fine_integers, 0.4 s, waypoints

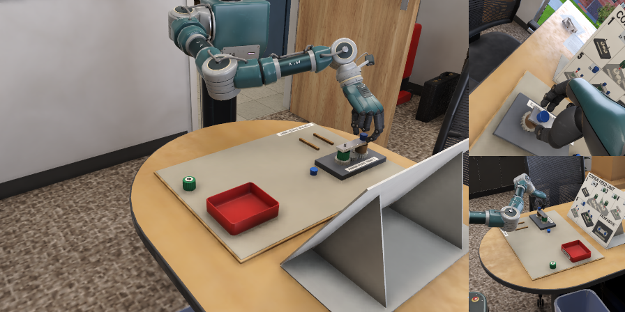R 586 205 90, 0 0 -100, 96 27 0, 31, tips 15 24 124, 24 70 125, 7 70 125, -10 40 66, -21 39 60. Base. Camera 1387 -448 566, -82 29 -49, 32 95 1
58570,20460,9042,18930,25069,-32,3121,1503,2388,12406,2395,7028,12495,651,6989,12510,-1013,3990,6580,-2130,3893,5958,0,0,0

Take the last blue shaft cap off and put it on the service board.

58573,20453,9046,18928,25072,-31,1874,1512,2918,12406,2396,6339,12498,651,6119,12514,-1030,4014,6550,-2128,3910,5932,0,-9,1
